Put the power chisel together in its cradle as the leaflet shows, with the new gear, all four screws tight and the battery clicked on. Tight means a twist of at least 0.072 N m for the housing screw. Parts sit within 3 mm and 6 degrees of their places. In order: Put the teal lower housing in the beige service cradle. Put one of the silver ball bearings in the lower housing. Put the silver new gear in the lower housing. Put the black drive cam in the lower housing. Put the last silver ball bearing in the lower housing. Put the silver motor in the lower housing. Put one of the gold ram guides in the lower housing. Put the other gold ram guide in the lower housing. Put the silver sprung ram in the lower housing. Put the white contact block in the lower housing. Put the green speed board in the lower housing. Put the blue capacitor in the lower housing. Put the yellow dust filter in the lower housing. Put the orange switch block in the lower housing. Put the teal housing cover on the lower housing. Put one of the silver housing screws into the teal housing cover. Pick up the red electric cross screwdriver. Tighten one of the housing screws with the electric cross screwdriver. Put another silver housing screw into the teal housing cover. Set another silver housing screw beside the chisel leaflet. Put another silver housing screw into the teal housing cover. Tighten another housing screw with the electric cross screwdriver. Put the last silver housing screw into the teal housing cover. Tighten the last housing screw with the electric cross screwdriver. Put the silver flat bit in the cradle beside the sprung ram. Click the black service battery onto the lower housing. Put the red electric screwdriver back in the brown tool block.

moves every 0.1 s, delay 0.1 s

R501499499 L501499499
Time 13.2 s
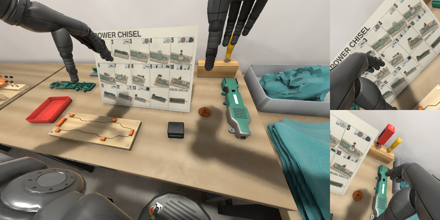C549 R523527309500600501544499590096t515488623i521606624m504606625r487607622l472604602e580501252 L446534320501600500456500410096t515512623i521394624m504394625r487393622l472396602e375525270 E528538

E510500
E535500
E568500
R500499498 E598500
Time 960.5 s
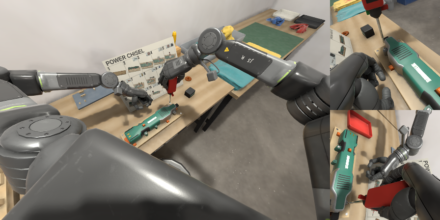C558 R505593340489597522403494478029t506523624i522565625m505570625r488563621l472561608e590551285 L471629332521591464413500450006t517468606i518438608m506457574r490460566l478461560e382554299 E526557

R501498499
hold
hold
hold
R500499498
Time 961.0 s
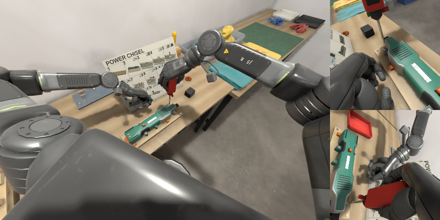C558 R505593340489597522403494478029t506523624i522565625m505570625r488563621l472561608e589551285 L471629332521591464413500450006t517468606i518438608m506457574r490460566l478461560e382554299 E526557

R499501498
R498503499
R498503500
R499503499
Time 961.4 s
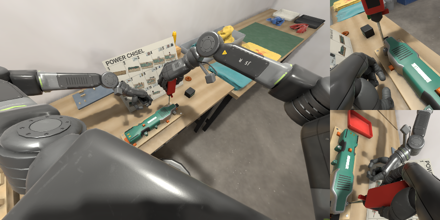C558 R504595340489597522403494478029t506523624i522565625m505570625r488563621l472561608e589551285 L471629332521591464413500450006t517468606i518438608m506457574r490460566l478461560e382554299 E526557

R500502498
hold
hold
hold
R500499499
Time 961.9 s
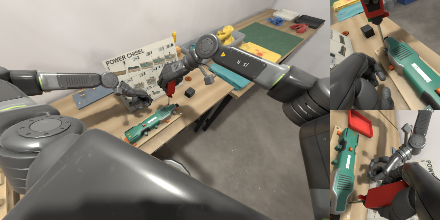C558 R504596340489597522403494478029t506523624i522565625m505570625r488563621l472561608e589552285 L471629332521591464413500450006t517468606i518438608m506457574r490460566l478461560e382554299 E526557

R500499500
R500500500
R501500499
R501501498
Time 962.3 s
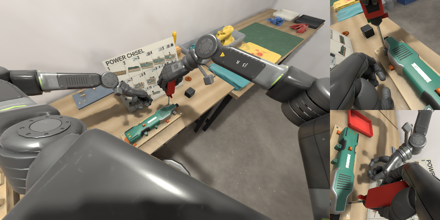C558 R504597340489597522403494478029t506523624i522565625m505570625r488563621l472561608e588552285 L471629332521591464413500450006t517468606i518438608m506457574r490460566l478461560e382554299 E526557

R501501498
R500500498
hold
hold
R500499498
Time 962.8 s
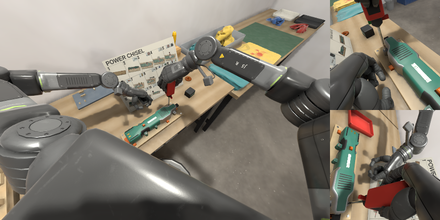C558 R504597340489597522403494478029t506523624i522565625m506570625r488563621l472561608e588553285 L471629332521591464413500450006t517468606i518438608m506457574r490460566l478461560e382554299 E526557

R500500498
hold
R501501498
hold
R501501498
hold
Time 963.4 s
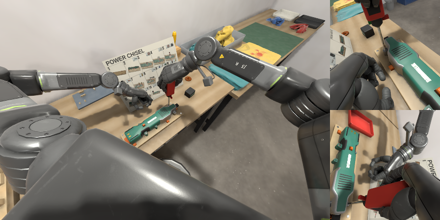C558 R504598340489597523403494478029t505523624i522565625m505570625r488563621l472561608e589553285 L471629332521591464413500450006t517468606i518438608m506457574r490460566l478461560e382554300 E526557

hold
R501501499
hold
R501502499
hold
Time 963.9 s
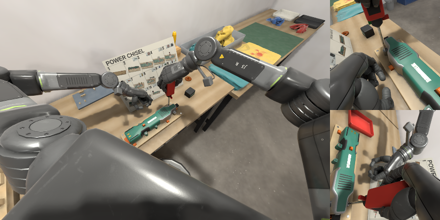C558 R504598340489597523403494478029t505523624i522565625m505570625r488563621l472561608e589553285 L471629332521591464413500450006t517468606i518438608m506457574r490460566l478461560e382554300 E526557

hold
hold
hold
hold
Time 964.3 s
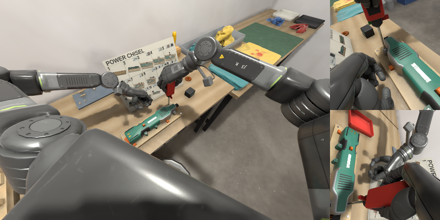C558 R504598340489597523403494478029t505523624i522565625m505570625r488563621l472561608e589553285 L471629332521591464413500450006t517468606i518438608m506457574r490460566l478461560e382554300 E526557

hold
R501502499
R502503500
hold
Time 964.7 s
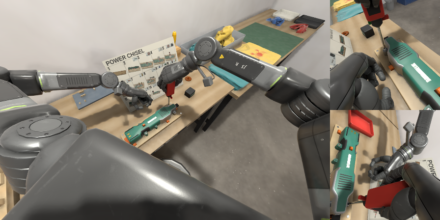C558 R504598341488597523403494478029t505523624i522565625m505570625r488563621l472561608e589553285 L471629332521591464413500450006t517468606i518438608m506457574r490460566l478461560e382554300 E526557

hold
hold
hold
hold
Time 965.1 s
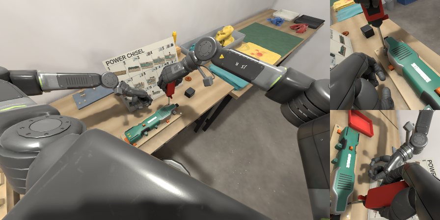C558 R504598341488597523403493478029t505523624i522565625m505570625r488563621l472561608e589553285 L471629332521591464413500450006t517468606i518438608m506457574r490460566l478461560e382554300 E526557

R502503499
Rt511538487r500500501
hold
R501503499
